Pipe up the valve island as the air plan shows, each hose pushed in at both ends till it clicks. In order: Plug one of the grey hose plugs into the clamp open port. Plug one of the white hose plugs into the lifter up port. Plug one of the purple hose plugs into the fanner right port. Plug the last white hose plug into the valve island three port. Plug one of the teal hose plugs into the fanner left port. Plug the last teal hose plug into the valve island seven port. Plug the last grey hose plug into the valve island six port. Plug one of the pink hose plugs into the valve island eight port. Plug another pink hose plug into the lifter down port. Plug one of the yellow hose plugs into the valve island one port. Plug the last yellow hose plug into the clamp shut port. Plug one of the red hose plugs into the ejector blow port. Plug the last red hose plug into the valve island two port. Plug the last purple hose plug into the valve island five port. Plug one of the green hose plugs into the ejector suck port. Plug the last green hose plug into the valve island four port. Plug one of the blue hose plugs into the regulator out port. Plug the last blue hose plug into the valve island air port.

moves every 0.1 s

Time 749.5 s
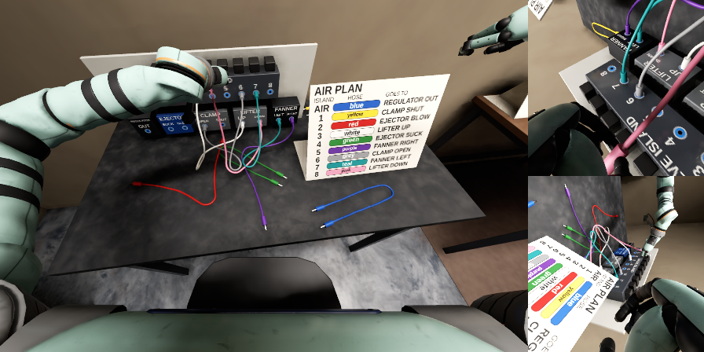C558 R599538343505577564400507499012t514522591i514557591m505537562e631521248 L463564368447538576415484449004t514473590i515452592m506462553e399550297 E500552

L489499496500499500500 B502493497
L488499496 B502492497
L487499497 B502491496
L487498496500499500500 B502491496
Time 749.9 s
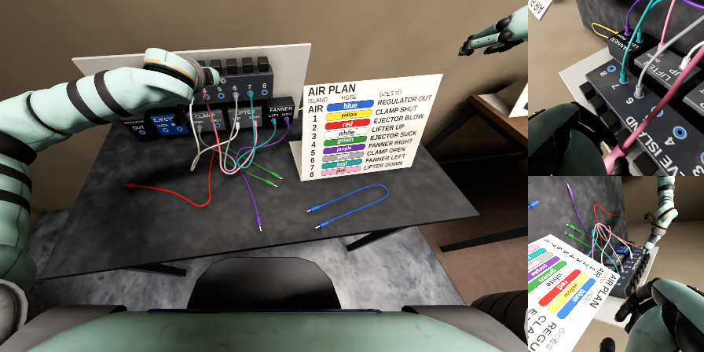C558 R599538343505577564400507499012t514522591i514557591m505537562e631521248 L458564367447538575416484449004t514473590i515452592m506462553e395549294 E500552

L485498495 B502490496
L484499495500499500500 B502489496
L483498495e488494490 B502488495
L482498495500499500500 B502487495
